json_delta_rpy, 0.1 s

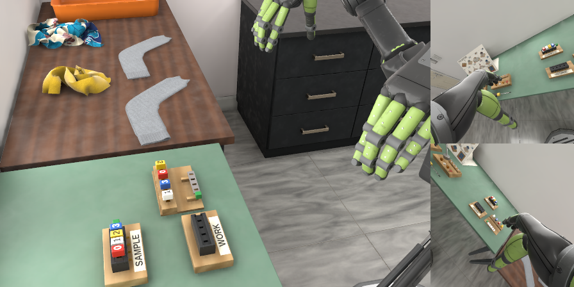R 262 -399 329, 1 0 -100, 100 0 1, 96, tips 15 -12 123, 21 106 124, 4 106 125, -13 107 122, -28 104 102. L 416 -39 348, 1 0 -100, -100 0 -1, 96, tips 15 12 123, 21 -106 124, 4 -106 125, -13 -107 122, -28 -104 102. Base. Camera 839 184 649, -46 -67 -59, -83 56 1

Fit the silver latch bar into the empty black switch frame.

{"right": {"position": {"x": 2.5, "y": -0.2, "z": -0.8}}, "left": {"position": {"x": 2.7, "y": -0.3, "z": -1.6}}, "base": {"forward": 20.7, "left": -1.8, "turn_left": 0.0}}
